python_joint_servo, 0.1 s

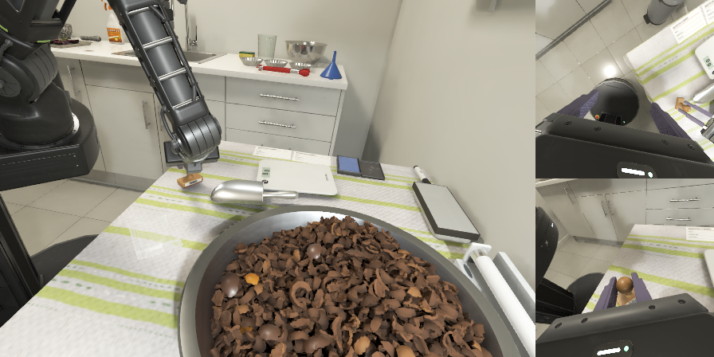R joints 28 24 -29 117 40 69 -158, 349 -312 828, 19 76 -61, 97 -24 0, 30. L joints -68 22 -31 101 -5 72 40, 390 -38 1023, 0 0 -100, 0 -100 0, 110. Torso joints 505. Camera 125 -958 1177, 52 69 -50, 82 -56 7
right.servo_j([0.481, 0.411, -0.503, 2.046, 0.704, 1.213, -2.766])
right.gripper.move(0.030)
left.servo_j([-1.182, 0.390, -0.536, 1.758, -0.084, 1.262, 0.692])
left.gripper.move(0.110)
torso.move(0.505)

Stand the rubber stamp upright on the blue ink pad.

right.servo_j([0.449, 0.351, -0.503, 2.028, 0.672, 1.251, -2.686])
right.gripper.move(0.028)
